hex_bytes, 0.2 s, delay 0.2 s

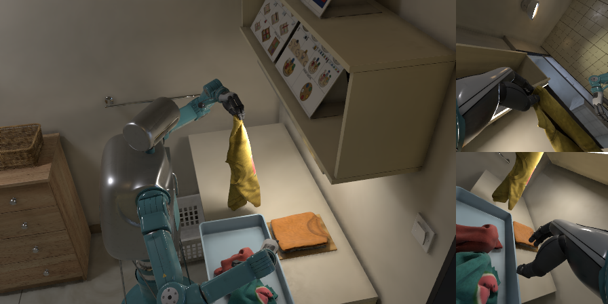R 104 1159 925, 8 97 23, 35 -24 90, 59, tips 15 10 125, 22 84 126, 4 84 126. L 19 841 1340, 44 55 -71, -29 83 47, 0, tips 21 -49 121, 21 -59 126, 5 -46 121. Base. Camera 1378, -2 60 80, 100 3 0

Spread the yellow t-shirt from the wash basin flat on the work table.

8BB91D80668383A7A3618800800800800800800800800800812857779800800800FFF800800800800800800800800800800800800
